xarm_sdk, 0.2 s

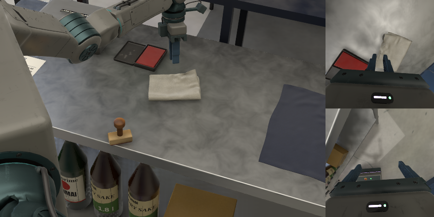R 724 -239 36, 0 0 -100, 0 -100 0, 110. L 649 547 64, -5 -22 -97, -18 -96 23, 20. Camera 86 -509 975, 33 65 -69, 90 -42 3
right.set_servo_cartesian([724.0, -239.4, 35.7, 179.9, 0.1, 0.0])
right.set_gripper_position(850)
left.set_servo_cartesian([649.3, 546.8, 63.6, 166.9, 0.2, -10.7])
left.set_gripper_position(151)

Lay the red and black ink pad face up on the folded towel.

right.set_servo_cartesian([724.2, -239.5, 35.5, 179.9, 0.1, 0.0])
left.set_servo_cartesian([636.7, 579.2, 64.4, 172.1, 0.0, 9.3])
left.set_gripper_position(460)
